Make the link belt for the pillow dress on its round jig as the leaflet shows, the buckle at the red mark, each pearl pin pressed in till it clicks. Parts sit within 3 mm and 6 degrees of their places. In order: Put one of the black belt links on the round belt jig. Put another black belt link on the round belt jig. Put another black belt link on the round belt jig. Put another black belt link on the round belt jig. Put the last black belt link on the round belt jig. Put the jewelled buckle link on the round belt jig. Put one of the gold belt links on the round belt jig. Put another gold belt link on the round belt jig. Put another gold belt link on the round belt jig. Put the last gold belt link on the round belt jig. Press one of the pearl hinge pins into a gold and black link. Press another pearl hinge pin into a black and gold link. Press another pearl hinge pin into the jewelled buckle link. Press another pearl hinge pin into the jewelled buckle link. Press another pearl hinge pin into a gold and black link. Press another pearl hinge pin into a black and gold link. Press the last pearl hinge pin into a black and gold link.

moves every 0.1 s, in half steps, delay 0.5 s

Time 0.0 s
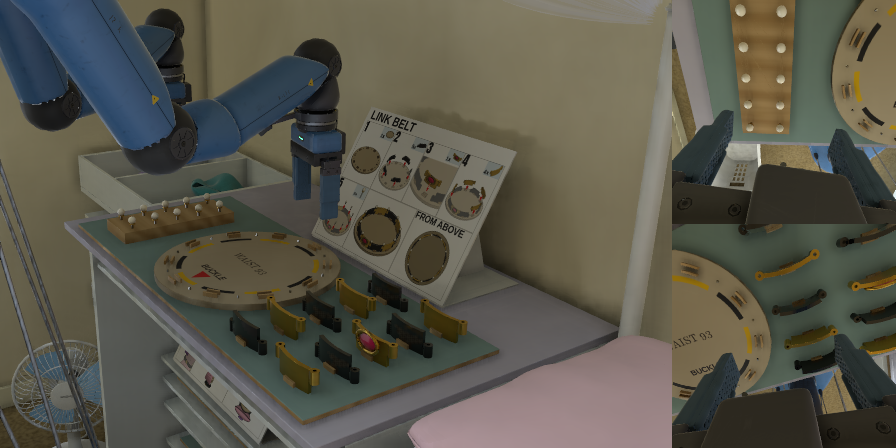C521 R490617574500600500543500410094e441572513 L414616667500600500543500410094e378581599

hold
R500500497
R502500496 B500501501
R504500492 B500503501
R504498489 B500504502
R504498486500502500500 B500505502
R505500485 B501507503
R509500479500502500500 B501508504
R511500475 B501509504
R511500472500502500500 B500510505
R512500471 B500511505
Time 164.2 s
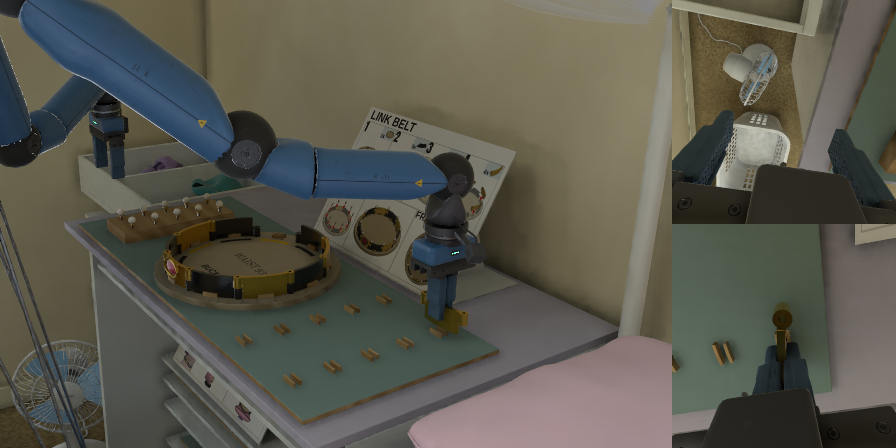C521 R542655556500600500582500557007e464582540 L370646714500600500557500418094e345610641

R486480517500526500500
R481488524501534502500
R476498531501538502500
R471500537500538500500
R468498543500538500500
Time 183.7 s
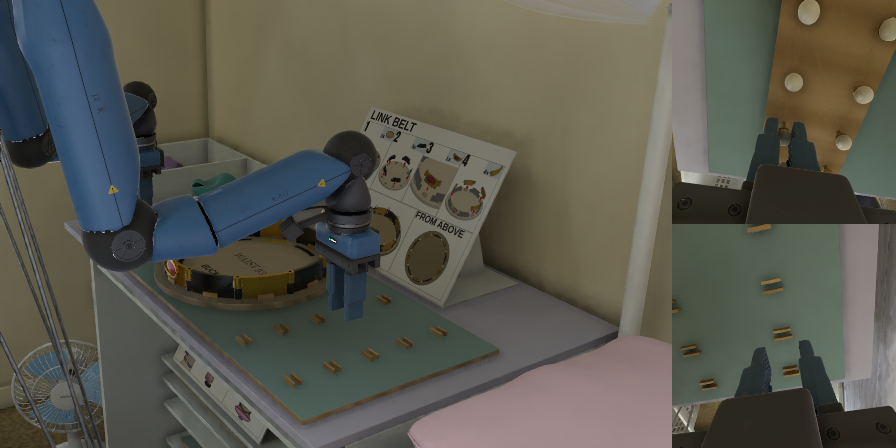C521 R502641528500600500556500417030e431600497 L397653675500600500557500418013e366598601

L508462488
L513470478
L520480468
L528490455
L534498445
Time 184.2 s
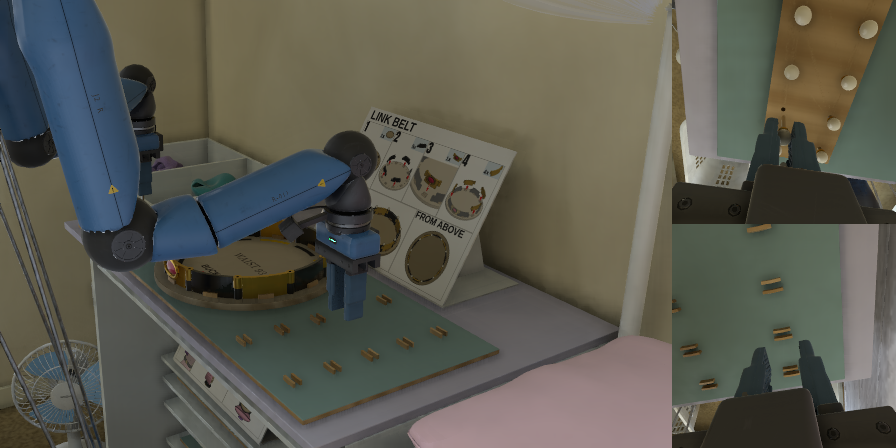C521 R502641528500600500556500417030e431600497 L397644675500600500557500418013e367598602

L542500435
L547500426
L550500420
L554500418
L554500418
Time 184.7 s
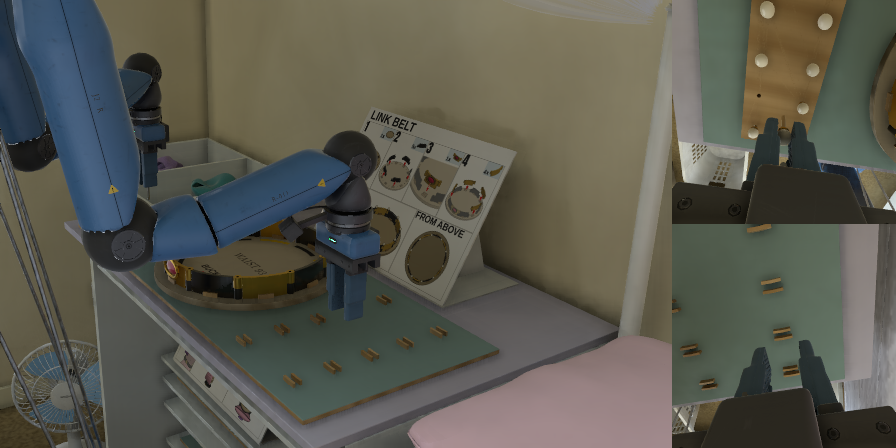C521 R502641528500600500556500417030e431600497 L402638666500600500557500418013e367598598

L552498419
L551500418
L551500418
L552500419
L554500418
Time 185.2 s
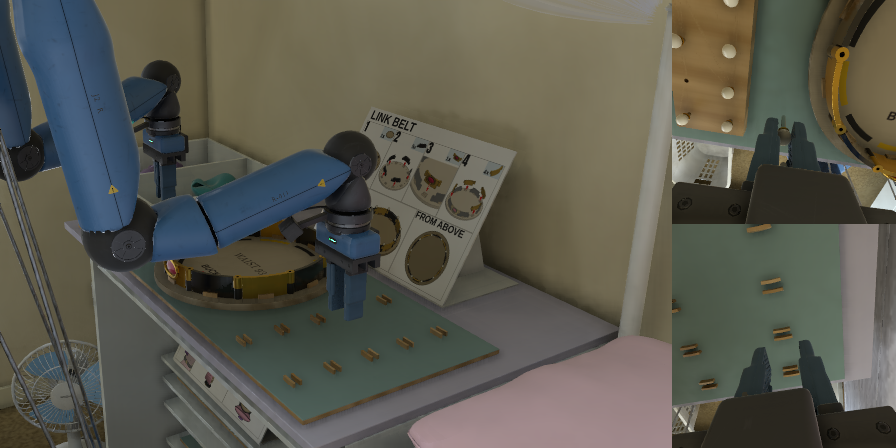C521 R502641528500600500556500417030e431600497 L416638645500600500557500418013e365600588

L554500418
L554500418
L552500419
L552500419
L552498419
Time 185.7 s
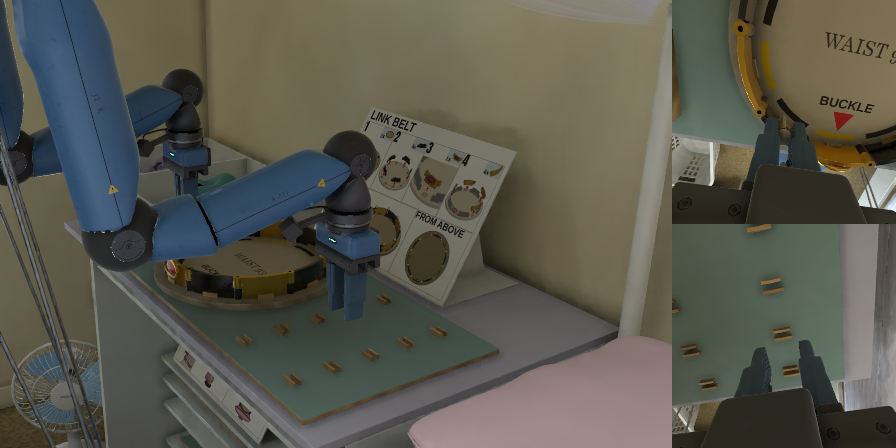C521 R502641528500600500556500417030e431600497 L430638622500600500557500418013e363600584

L550500420
L547500429
L542500441
L534502453
L524502464
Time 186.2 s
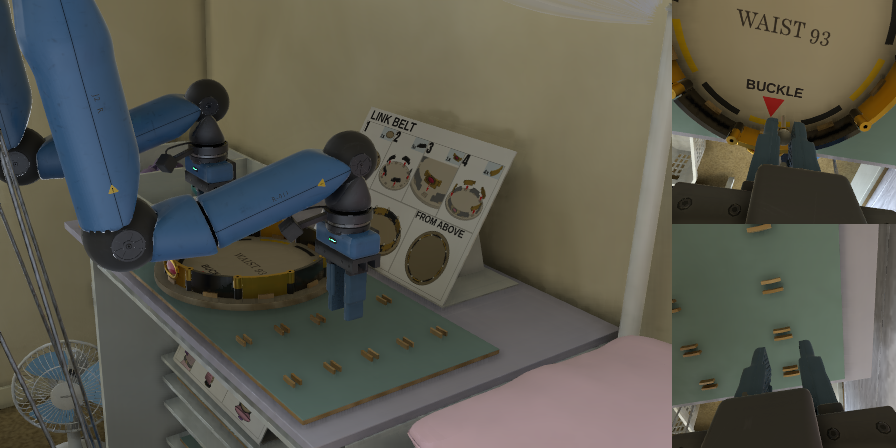C521 R502641528500600500556500417030e431600497 L444638600500600500557500418013e368600583

L516504476
L511506485
L505510493
L500508497
L499504498
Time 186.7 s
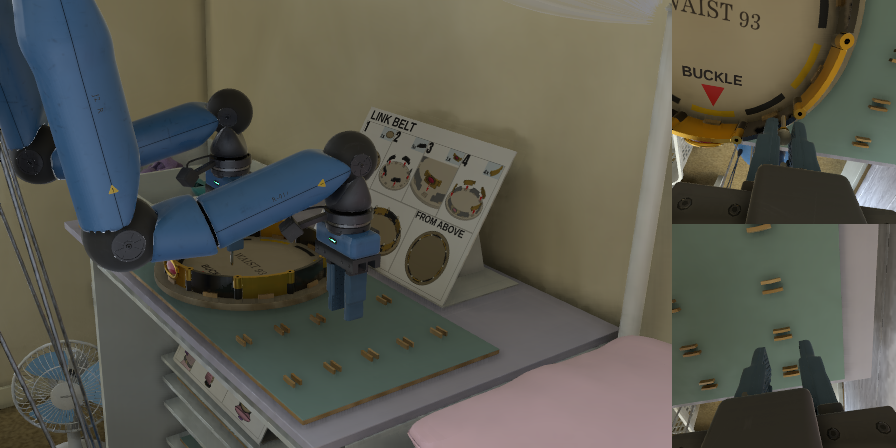C521 R502641528500600500556500417030e431600497 L455639583500600500557500418013e377598582

hold
hold
hold
L500500500
L502502499
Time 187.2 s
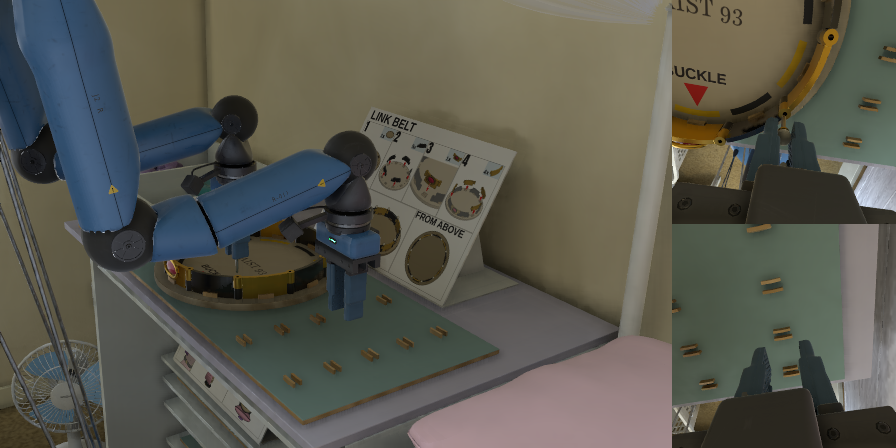C521 R502641528500600500556500417030e431600497 L457640580500600500557500418013e379598581

L502504499
hold
L500502500
L497504500
L497506500
L500504500
L500504500
L500504500
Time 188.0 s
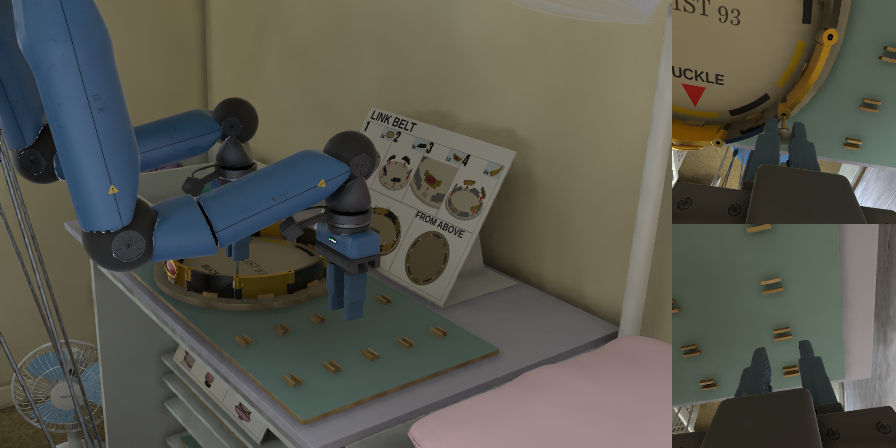C521 R502641528500600500556500417030e431600497 L457641580500600500557500418013e379598581

L500506500
L500506500
L500506500
L500508500
L500508500
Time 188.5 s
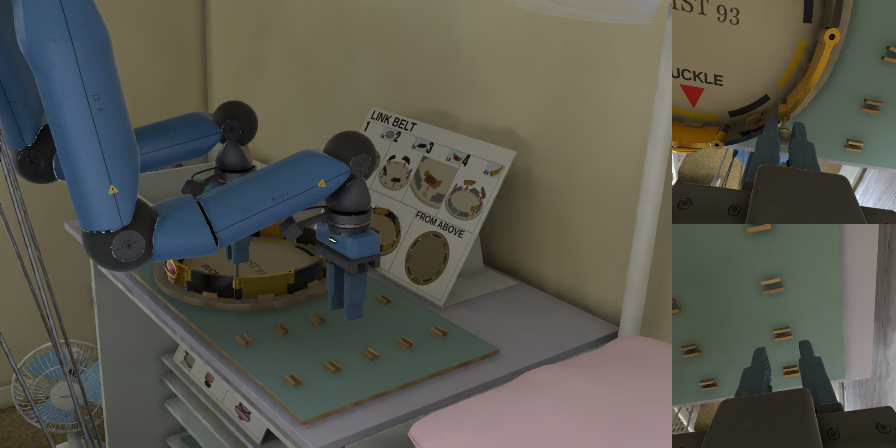C521 R502641528500600500556500417030e431600497 L457643580500600500557500418013e379598581

L500508500
L500508500
L500508500
L500508500
L500506500
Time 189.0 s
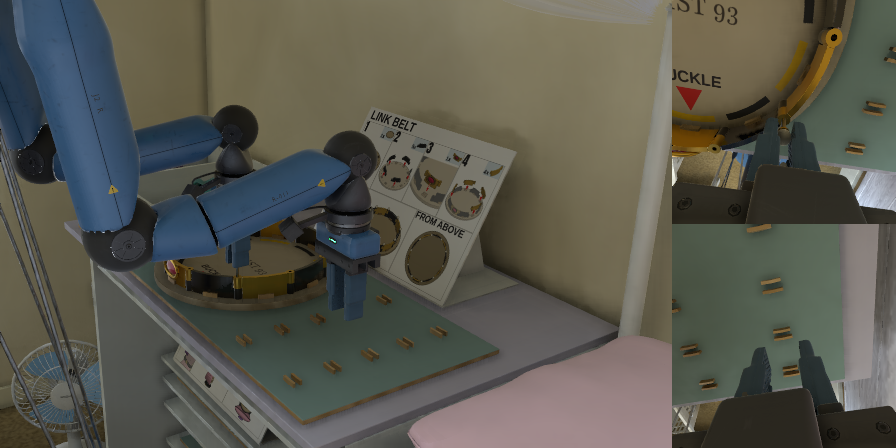C521 R502641528500600500556500417030e431600497 L457645580500600500557500418013e378598581

L500506500
L500506500
L500506500
L500508500
L500500500
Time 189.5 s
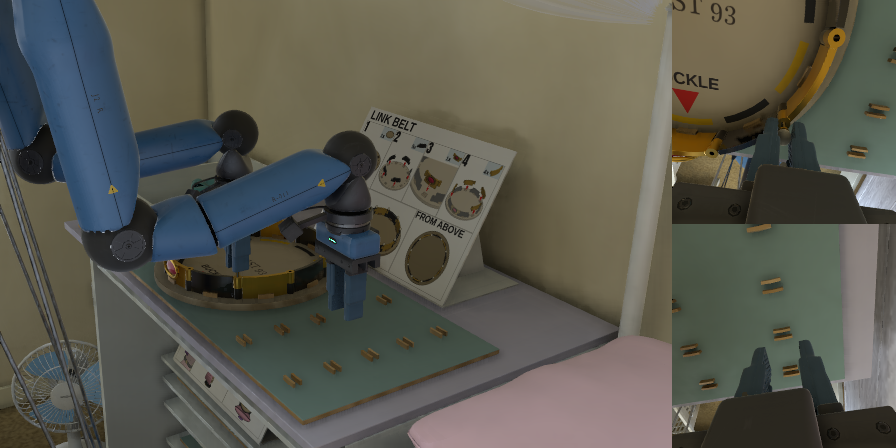C521 R502641528500600500556500417030e431600497 L457646580500600500557500418013e378598581

hold
hold
hold
hold
hold
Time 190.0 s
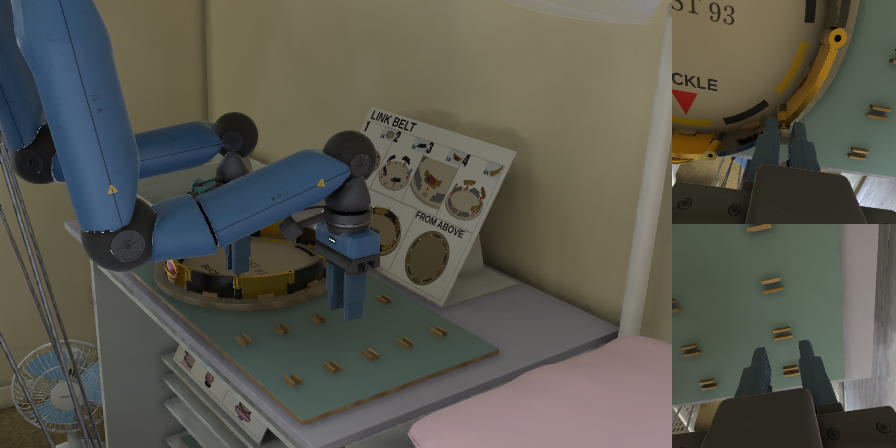C521 R502641528500600500556500417030e431599497 L457647580500600500557500418013e378598581

hold
hold
L500502500
L500506500
L500510500
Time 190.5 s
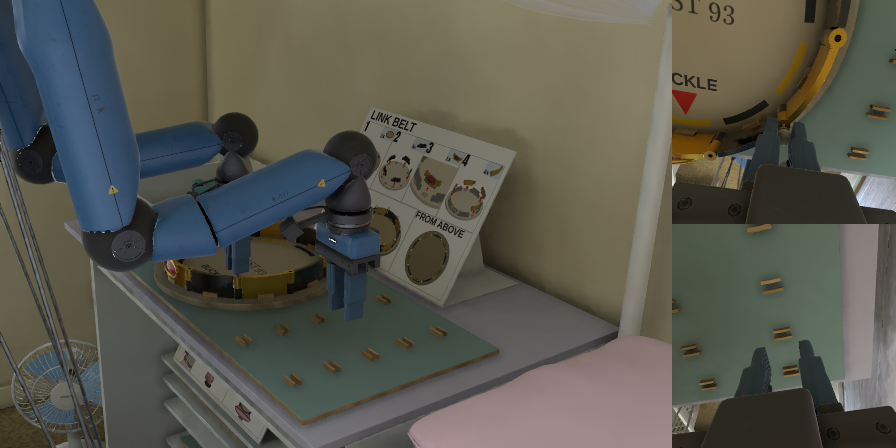C521 R502641528500600500556500417030e431600497 L457647580500600500557500418013e378598581

hold
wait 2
L499506498
L499508498
hold
hold
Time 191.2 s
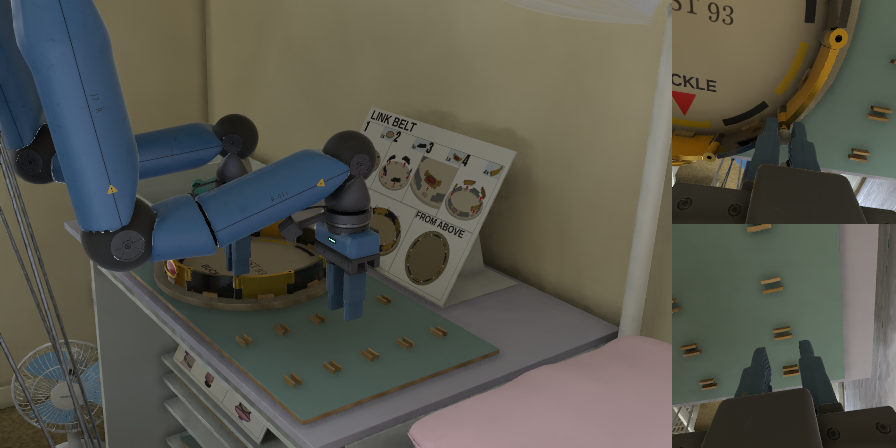C521 R502641528500600500556500417030e431599497 L457648580500600500557500418013e378598581

L500506500
L500508500
hold
L500506500
L500508500
hold
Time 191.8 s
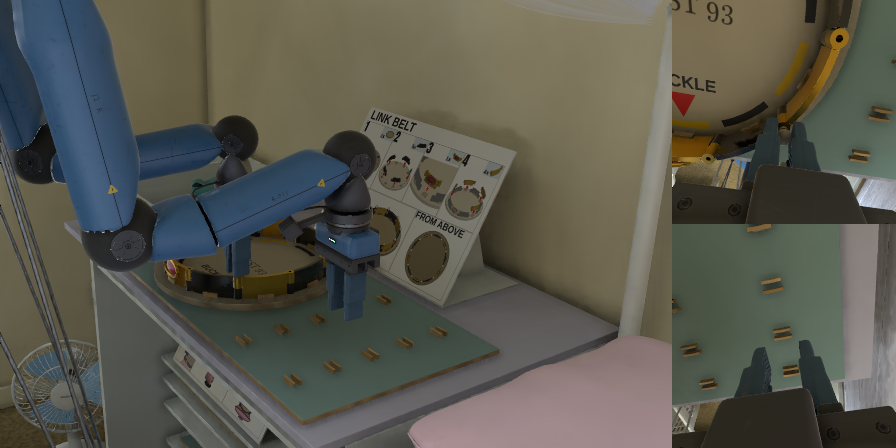C521 R502641528500600500556500417030e431600497 L457648580500600500557500418013e378598581

hold
L499506498
hold
L500506500
hold
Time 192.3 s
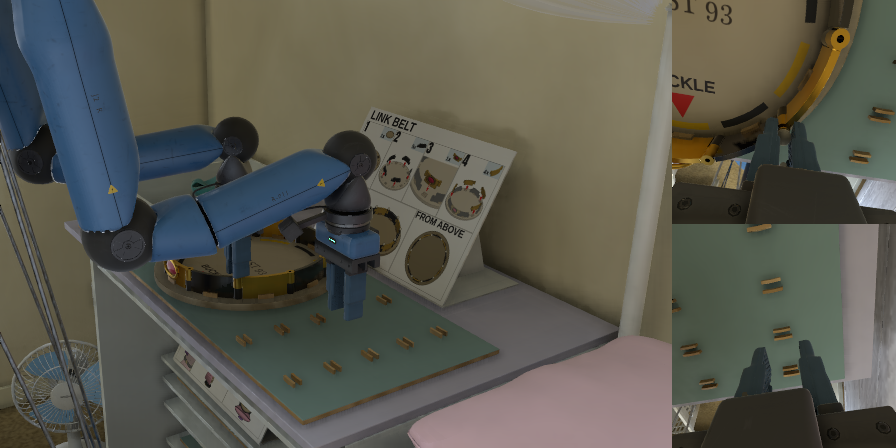C521 R502641528500600500556500417030e431600497 L457649580500600500557500418013e378598581

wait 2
L499508498
L499512498
L500512500
L500510500
L500512500
L500514500
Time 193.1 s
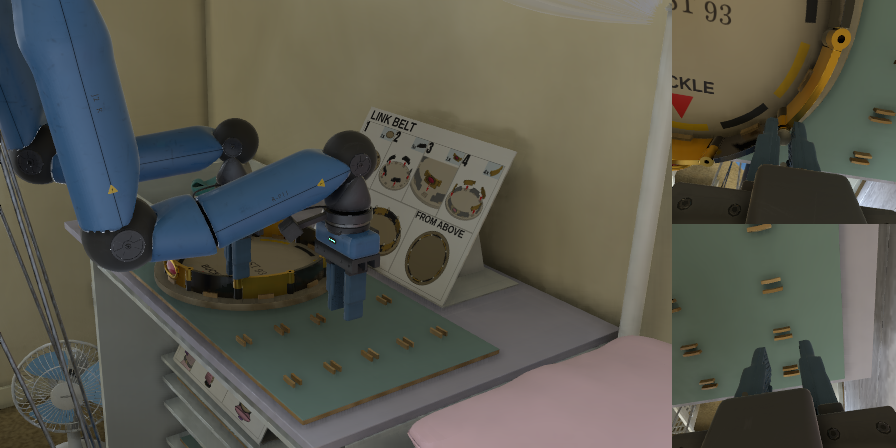C521 R502641528500600500556500417030e431600497 L457650580500600500557500418013e378598581

hold
hold
hold
hold
L500516500
hold
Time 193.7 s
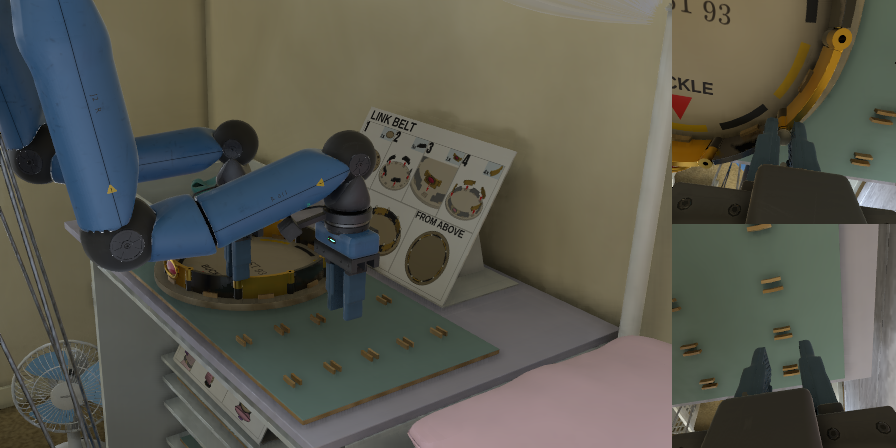C521 R502641527500600500556500417030e431599497 L457650580500600500557500418013e378598581

hold
L503500500
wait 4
L500500500500500500500
hold
hold
hold
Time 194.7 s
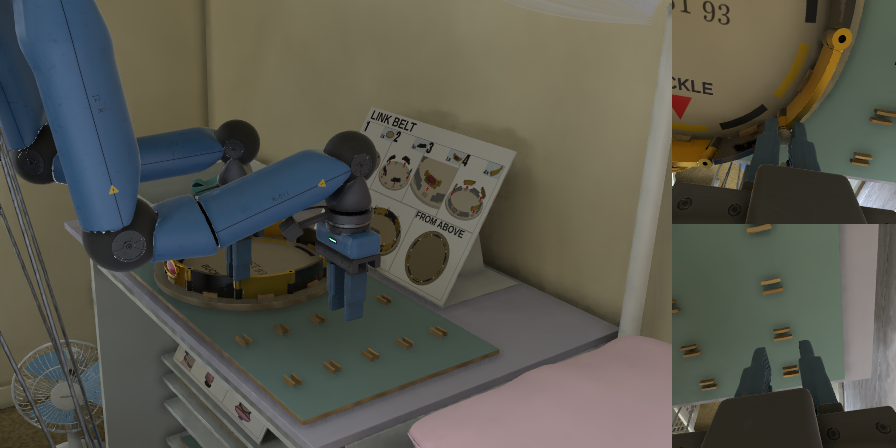C521 R502641528500600500556500417030e431600497 L457650580500600500557500418013e378598581

hold
hold
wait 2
L500500500500500500517
hold
hold
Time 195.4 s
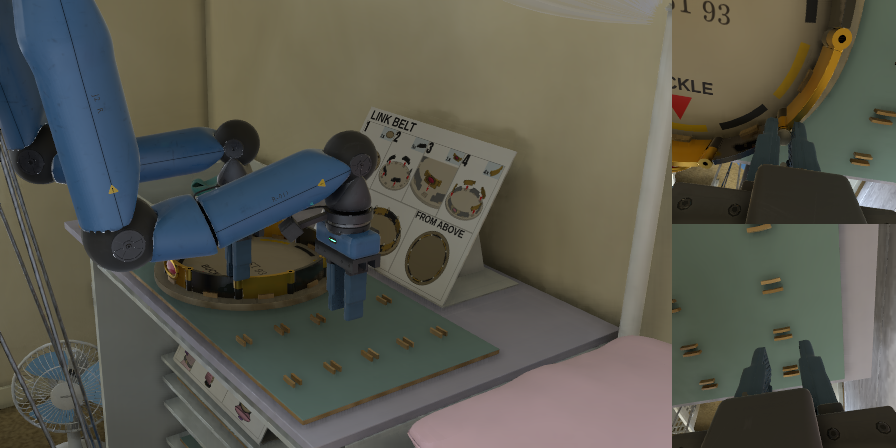C521 R502641528500600500556500417030e431600497 L457650580500600500557500418013e378598581

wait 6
L497498500
L497490500
L498480501
L498474507
L493476514
L488488526
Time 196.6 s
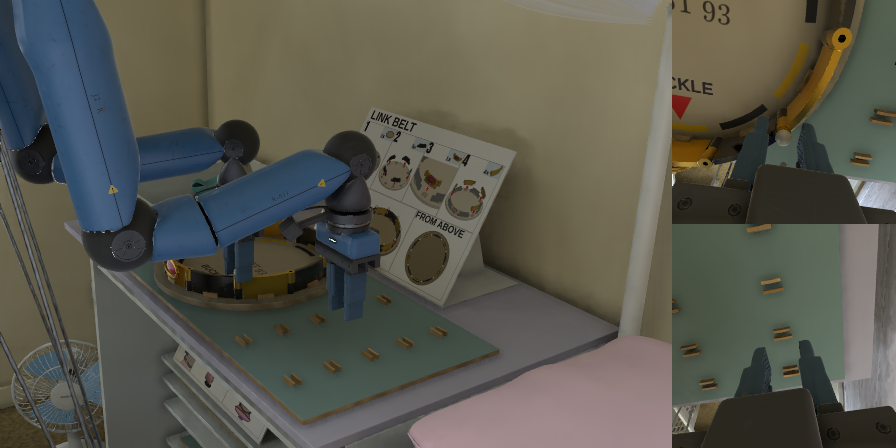C521 R502641528500600500556500417030e431600497 L457650580500600500557500418030e378598581

L481496540
L471500556
L465500569502500499500
L459500582
L454500591
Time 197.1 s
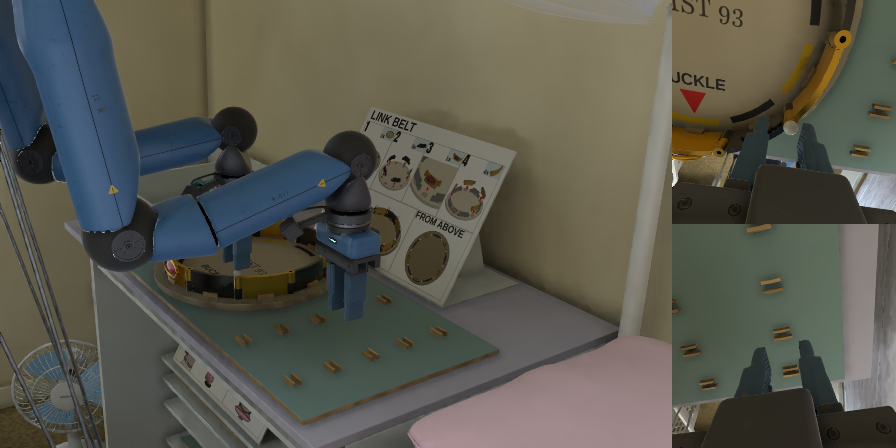C521 R502641528500600500556501417030e431600497 L456645582500600499557500418030e378598581

L454500594
L454500594
L454500594
L454500594
L454500594
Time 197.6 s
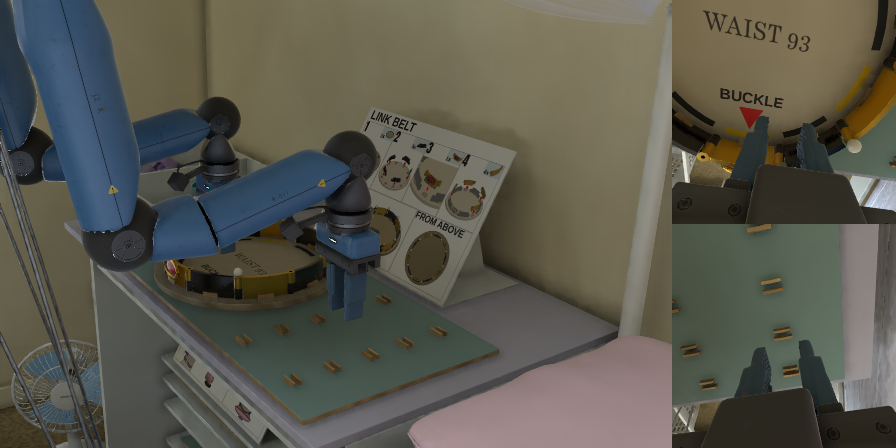C521 R502641528500600500556501417030e431600497 L447645601501600500557499418030e371599583

L452500595
L451500597
L454498597
L454498597
L455500596
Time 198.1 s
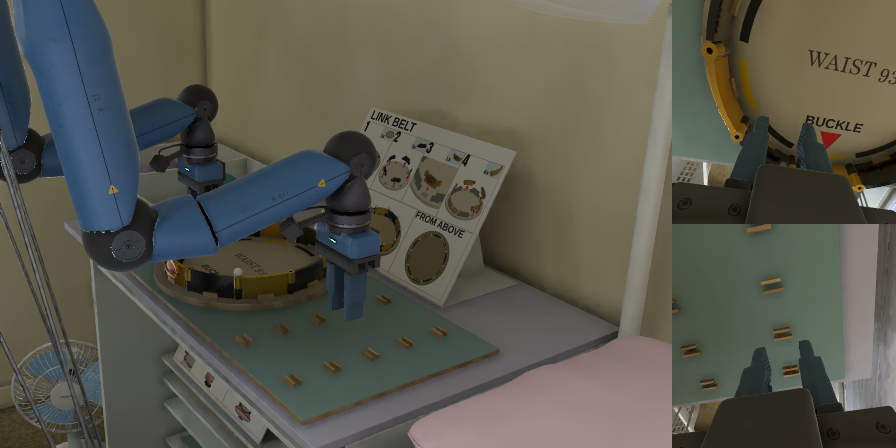C521 R502641528500600500556501417030e431600497 L434645626501600499557499418030e367600586

L455500596
L454498594
L458498586
L464500578
L472506563
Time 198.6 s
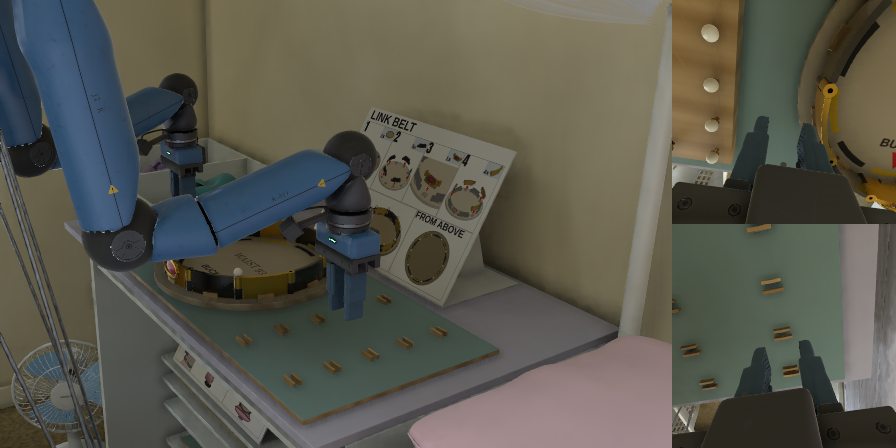C521 R502641528500600500556501417030e431600497 L421645653501600499557499418030e369599593

L478512548
L485518531
L491524518
L495530507
L498532501
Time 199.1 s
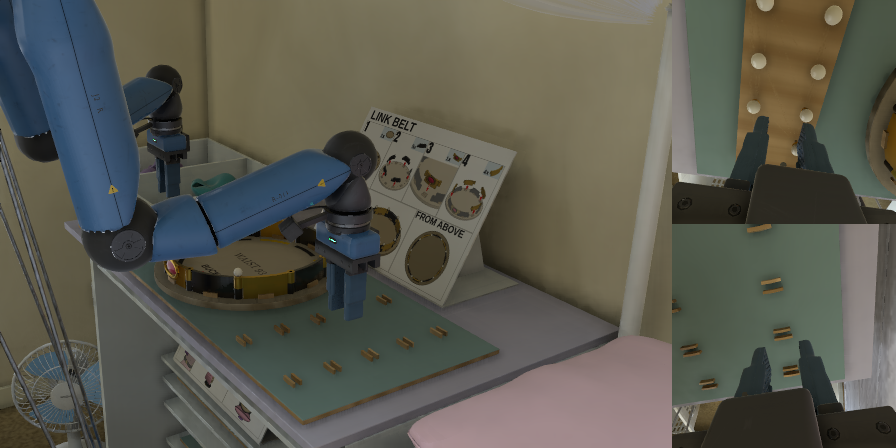C521 R502641528500600500556501417030e431600497 L410645676501600500557499418030e372596605

L500528500
L502522499
L502516499
L500510500
L500504500
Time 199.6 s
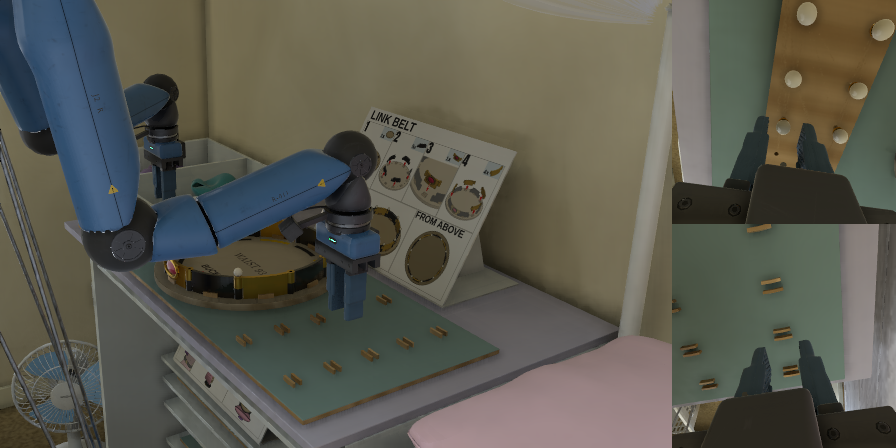C521 R502641528500600500556500417030e431600497 L407652682500600500557500418030e372594610

hold
hold
L498494501500500500496
L498490501500500500492
L498490501
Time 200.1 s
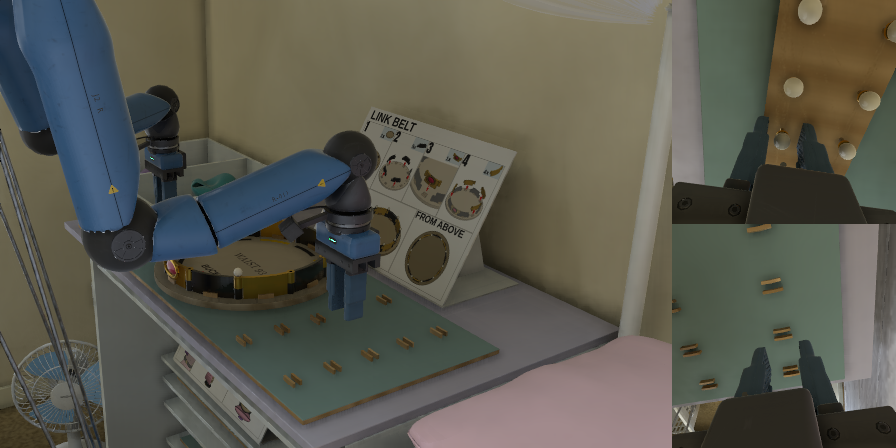C521 R502641528500600500556500417030e431600497 L407657682500600500557500418030e372594610

hold
L499496498
L500498500500500500478
hold
L500500500
hold
